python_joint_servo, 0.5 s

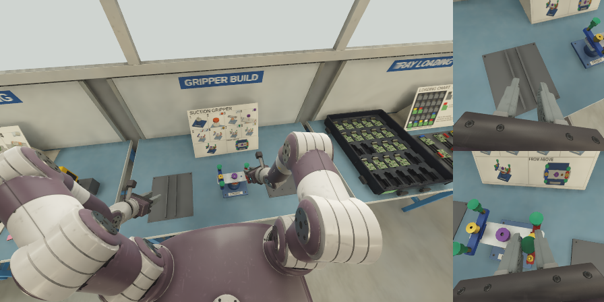R joints 12 -2 87 87 141 34 8, 425 -186 162, 62 23 -75, 34 -94 0, 23. L joints 42 11 55 118 -66 -43 173, 342 256 200, 58 -31 -75, -48 -88 -1, 32. Torso joints 909. Base. Camera 15 -10 897, 60 -9 -80, -15 -99 0
right.servo_j([0.212, -0.040, 1.510, 1.519, 2.463, 0.599, 0.147])
right.gripper.move(0.023)
left.servo_j([0.738, 0.196, 0.962, 2.065, -1.149, -0.755, 3.019])
left.gripper.move(0.032)
torso.move(0.909)
base.move(0.000, 0.000, 0.000)

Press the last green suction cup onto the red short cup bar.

right.servo_j([0.216, -0.048, 1.522, 1.526, 2.469, 0.608, 0.135])
right.gripper.move(0.000)
